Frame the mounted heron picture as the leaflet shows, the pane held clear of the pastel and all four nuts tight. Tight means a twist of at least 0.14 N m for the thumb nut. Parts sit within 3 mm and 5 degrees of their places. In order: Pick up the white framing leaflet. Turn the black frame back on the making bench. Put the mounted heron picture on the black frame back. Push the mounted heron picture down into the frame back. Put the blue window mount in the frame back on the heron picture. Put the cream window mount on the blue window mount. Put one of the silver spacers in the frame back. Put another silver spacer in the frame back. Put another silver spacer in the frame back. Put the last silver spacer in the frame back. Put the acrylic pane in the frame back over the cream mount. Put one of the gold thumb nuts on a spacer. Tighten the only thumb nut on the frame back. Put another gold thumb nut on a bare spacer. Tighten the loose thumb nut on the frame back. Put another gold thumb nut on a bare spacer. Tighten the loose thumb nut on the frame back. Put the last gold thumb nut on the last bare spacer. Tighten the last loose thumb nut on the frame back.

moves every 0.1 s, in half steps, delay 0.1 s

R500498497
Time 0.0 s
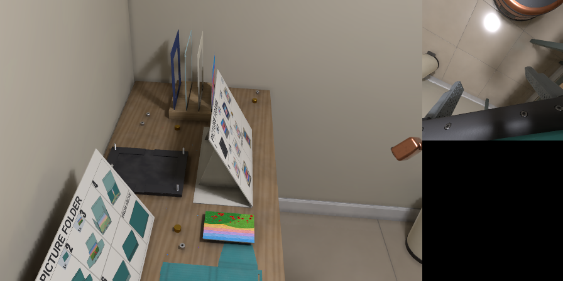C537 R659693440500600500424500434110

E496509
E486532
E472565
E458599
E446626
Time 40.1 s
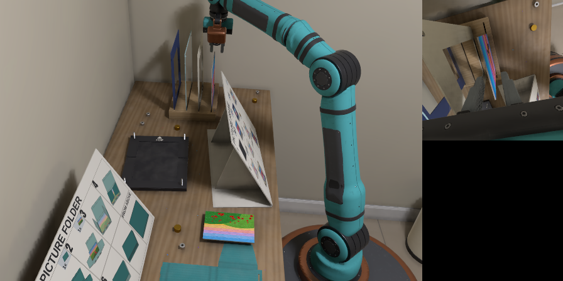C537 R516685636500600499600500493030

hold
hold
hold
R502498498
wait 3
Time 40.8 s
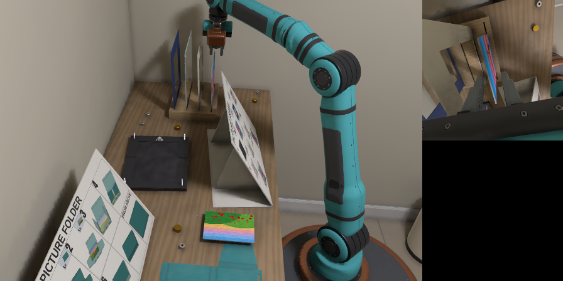C537 R516687636500600499600500493030

hold
R500496496
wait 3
R502498498
hold
hold
R498516496
R494534494
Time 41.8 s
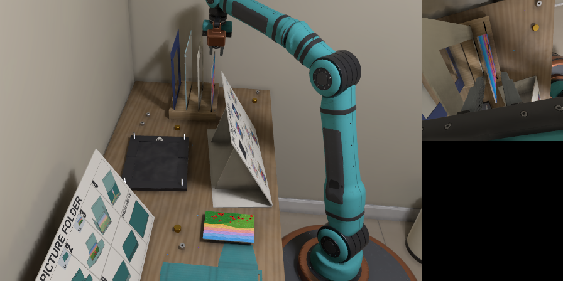C537 R516687636500600499600500493030

R494546494
R496546494
R500532496
hold
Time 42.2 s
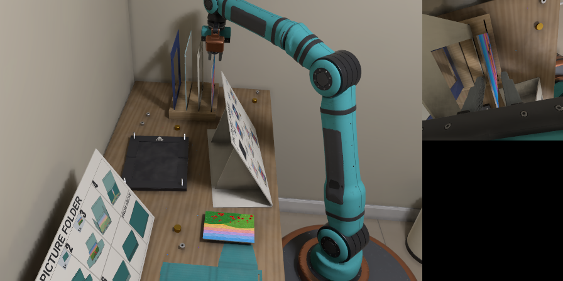C537 R515694636500600499600500493030

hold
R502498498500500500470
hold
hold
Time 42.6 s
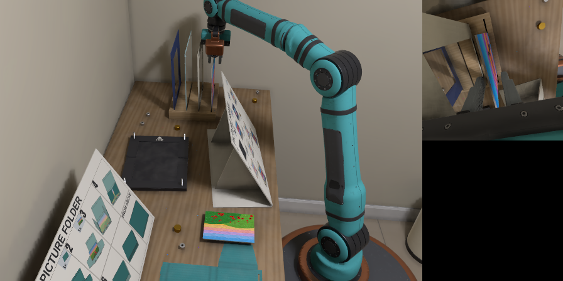C537 R515696635500600499600500493022

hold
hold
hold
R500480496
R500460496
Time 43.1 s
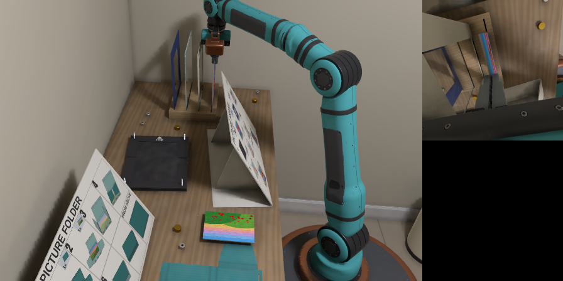C537 R515696635500600499600500493002

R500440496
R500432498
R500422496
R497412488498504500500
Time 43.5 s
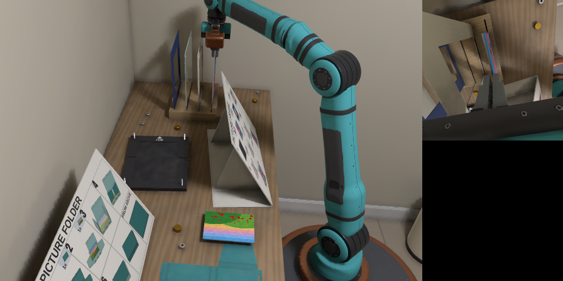C537 R515687635500600499600500493004

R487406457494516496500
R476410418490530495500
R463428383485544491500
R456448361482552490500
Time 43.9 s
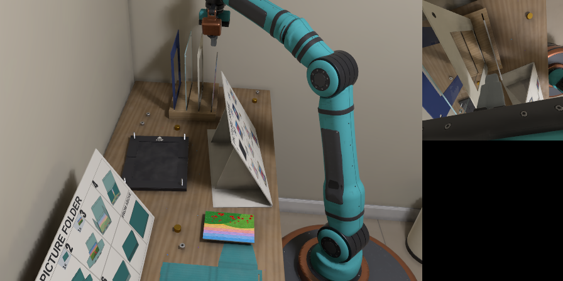C537 R512673627502600495599498483000

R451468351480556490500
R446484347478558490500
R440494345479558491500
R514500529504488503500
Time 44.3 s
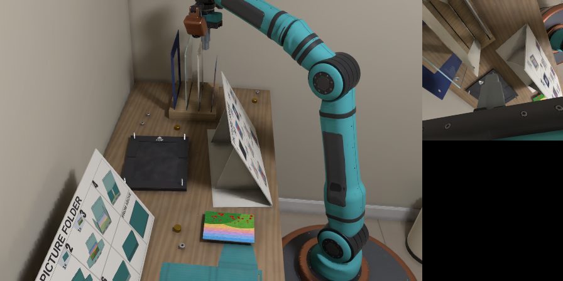C537 R504668604504599484588489454000

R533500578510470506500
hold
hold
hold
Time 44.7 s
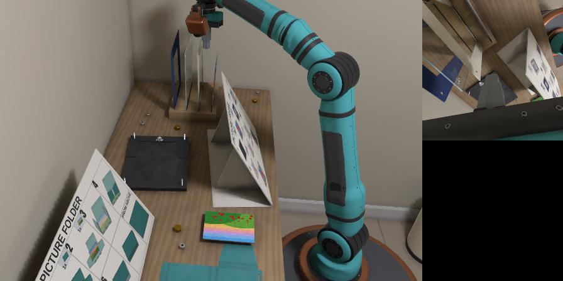C537 R506668611504599487592491461000

R520498522504490500514
R537500548508480503528
R551514583513468506500
R553534604515458507503
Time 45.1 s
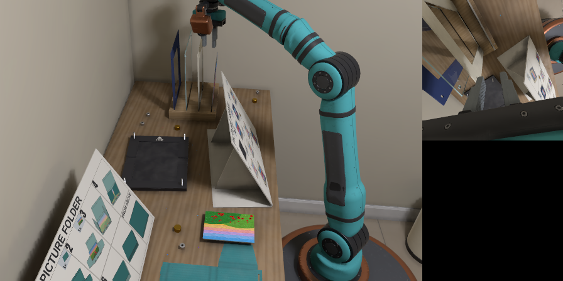C537 R509668615504599490594493468028

R541562609517456507500
R527586598516462506500
R513586571511472506500
R503574540
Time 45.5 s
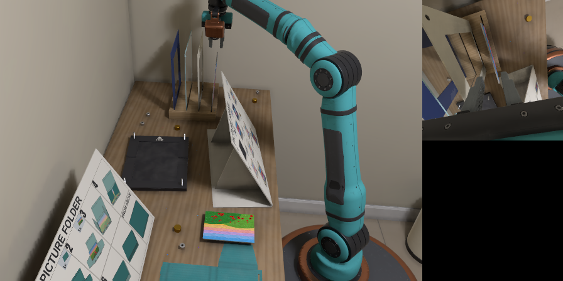C537 R516678632501600499599499489030

R500548518504492502500
R498526506
hold
hold
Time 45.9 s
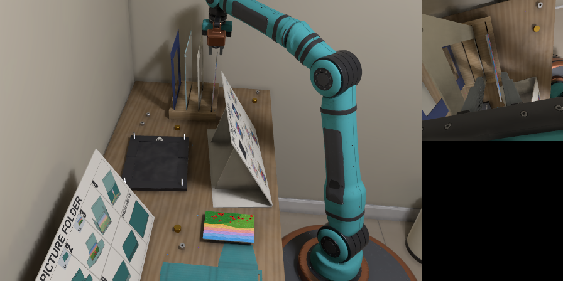C537 R516687636500600501600500495030

hold
hold
R502518498
R500536498
R500548498
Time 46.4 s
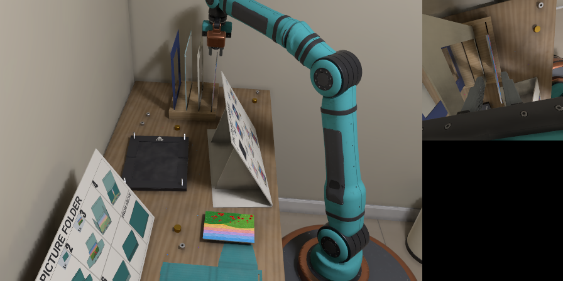C537 R515688636500600501600500495030

R500546498
R502530498
hold
hold
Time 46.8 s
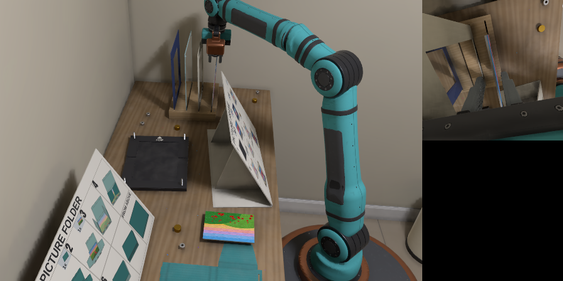C537 R515695636500600501600500495030

R502500498500500500470
hold
hold
hold
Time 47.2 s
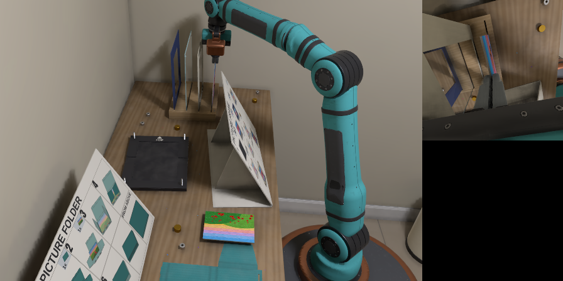C537 R515696636500600501600500495003

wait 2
R502478498
R502458498
R502440496
R502432494
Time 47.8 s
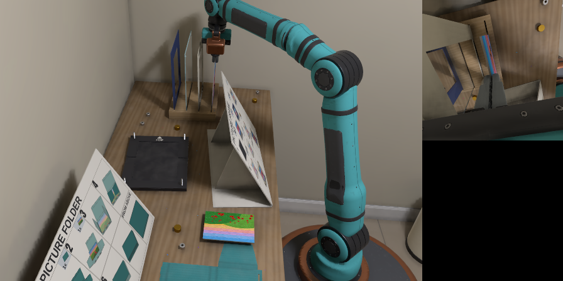C537 R515694636500600501600500494002

R502422492500500500500
R501412484498504498500
R491410452494516494500
R479420413489530491500
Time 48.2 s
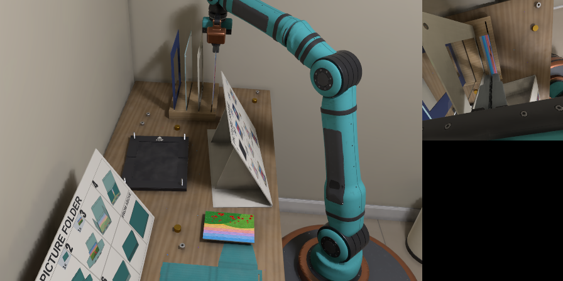C537 R516682635500600501600500494002

R468438376485542487500
R461458358484548486500
R457476349483552485500
R452488349481554484500
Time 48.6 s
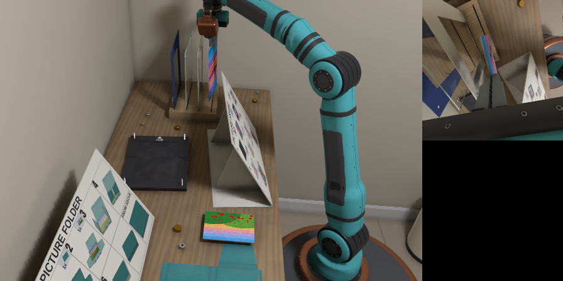C537 R511671618505600493596493474002

R444496348482556485500
R435504349483558486500
R428510350485560488500
R425514351485560488500
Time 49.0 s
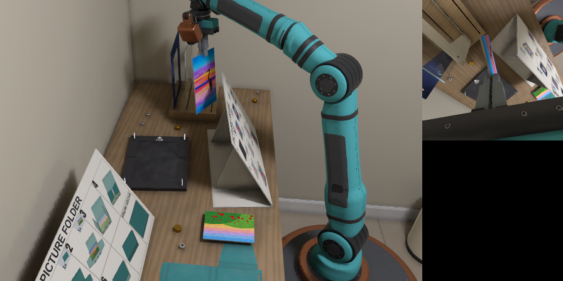C537 R502670594510598482583482448002

R423514355487560490500
R423514357488560489500
R422514358488562489500
R421518361489562488500
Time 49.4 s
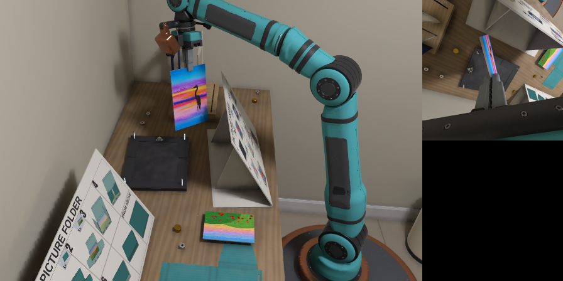C537 R489672571509596472560472425002

R421526362489562488500
R421536364490562490500
R427552371489558489500
R436562385490552491500
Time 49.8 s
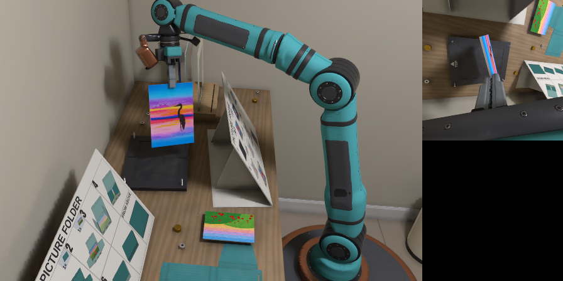C537 R476677549505593465529465411002

R454568415493538494500
R470564447496524497500
R484558476
R494552492
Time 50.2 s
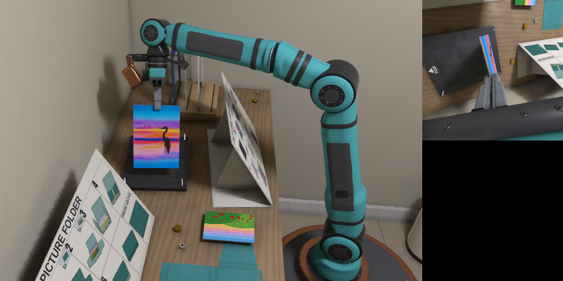C537 R467687533500592460505460408002

R498536498
R502520500
R502506500
hold
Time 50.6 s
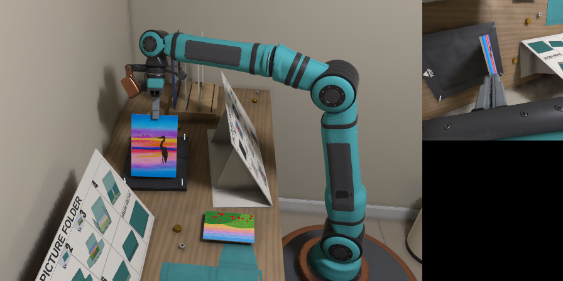C537 R466694532499592460504460408002

hold
hold
R504498500498500500500
hold
R504500502498502500500
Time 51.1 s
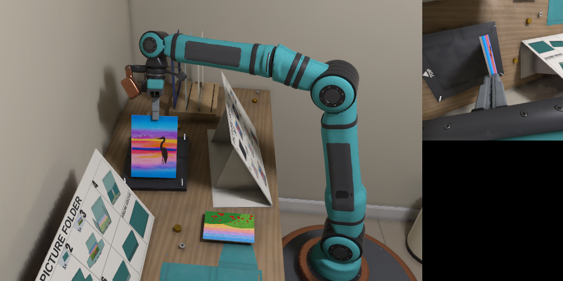C537 R466695532499592460504460408002

R504504504498506500500
R504508504
R504510504
R504510500
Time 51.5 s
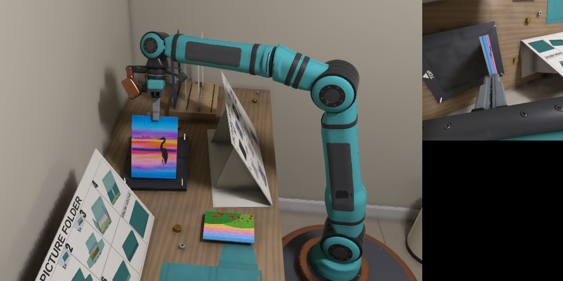C537 R466696533499591459502459409002

R506506498
R508502496
R510500494
R506500494500500498500
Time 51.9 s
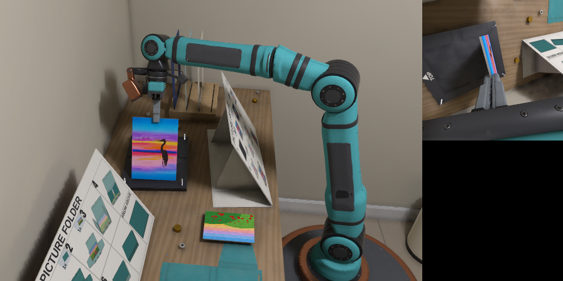C537 R467698533498591459501459409002

R498500494500498496500
R494500496500498494518
R494500498
hold
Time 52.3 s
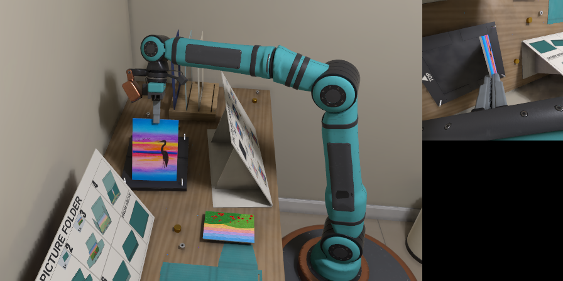C537 R466698532500591459501459409008

hold
R504496500500500500525
hold
hold
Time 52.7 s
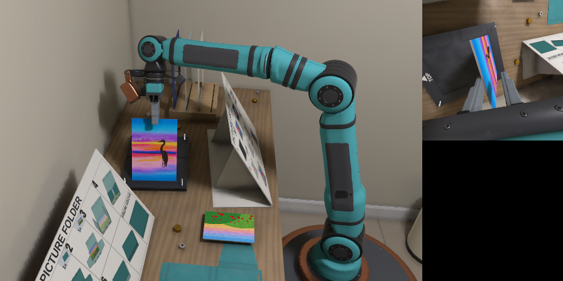C537 R466698532501591459501459409041

hold
R502498500500500500523
hold
hold
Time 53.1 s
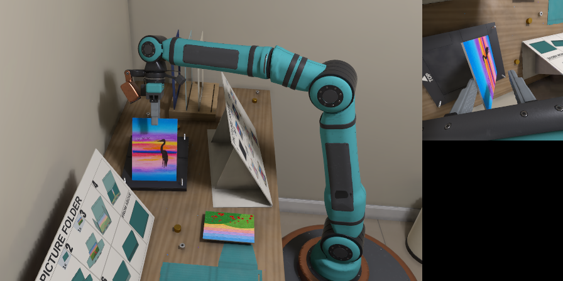C537 R466698532501591459501459409066

hold
R502496498500500500512
hold
hold
